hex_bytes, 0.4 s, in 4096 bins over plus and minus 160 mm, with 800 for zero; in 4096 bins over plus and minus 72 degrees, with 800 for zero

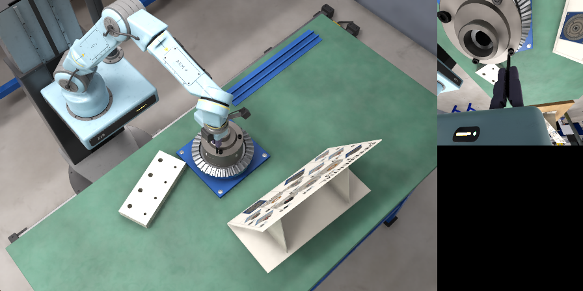R -53 1270 730, -1 100 -5, 64 -3 -76, 5. Base. Camera 1453, -3 87 49, 100 4 0

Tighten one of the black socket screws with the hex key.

7FF8017BB800800800FFF800800800
